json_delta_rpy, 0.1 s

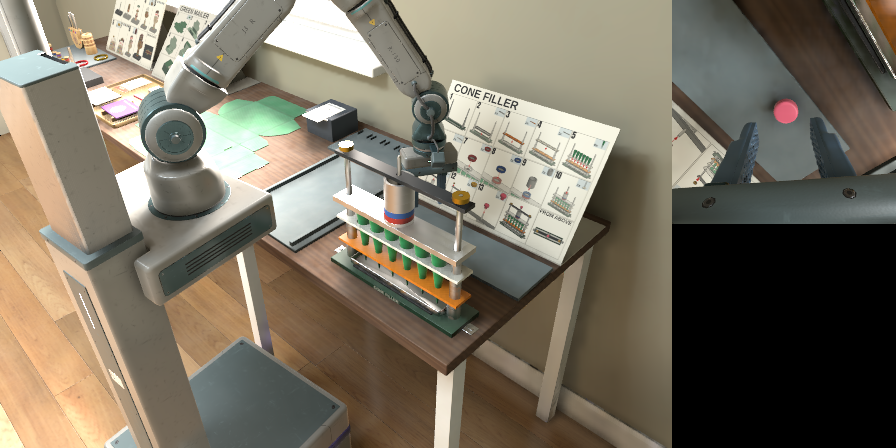R 436 -320 123, -1 0 -100, -77 64 0, 44. Base. Camera -470 -913 832, 59 57 -58, 66 -75 -7

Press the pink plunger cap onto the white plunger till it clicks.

{"arm": {"position": {"x": 2.6, "y": 3.6, "z": -12.7}, "rotation": {"roll": 0.1, "pitch": 0.1, "yaw": 0.3}}}
